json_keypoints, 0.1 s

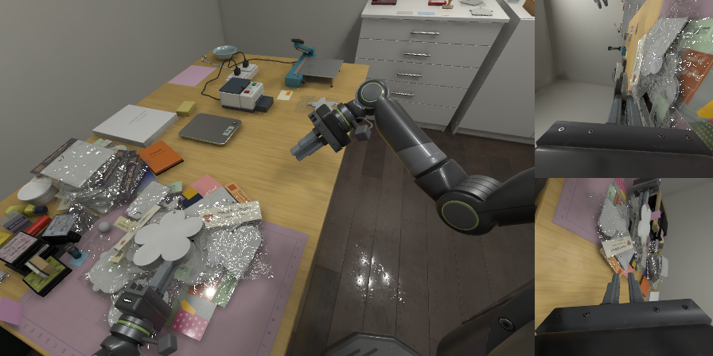R 569 34 937, 13 82 -56, 18 54 82, 14. L 470 398 835, 79 -61 -8, -12 -3 -99, 7. Camera 153 265 1352, 65 -22 -73, -39 -92 -6
{"right": {"points": [553.7, -64.2, 1004.9, 566.1, 24.5, 923.3, 572.2, 42.7, 951.0]}, "left": {"points": [375.4, 471.5, 844.4, 468.5, 397.9, 821.7, 471.8, 398.9, 848.9]}}

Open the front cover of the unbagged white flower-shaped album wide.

{"right": {"points": [553.5, -64.3, 1005.1, 566.0, 24.4, 923.5, 572.1, 42.7, 951.2]}, "left": {"points": [381.9, 459.4, 865.8, 474.0, 384.1, 845.1, 476.9, 385.1, 871.0]}}
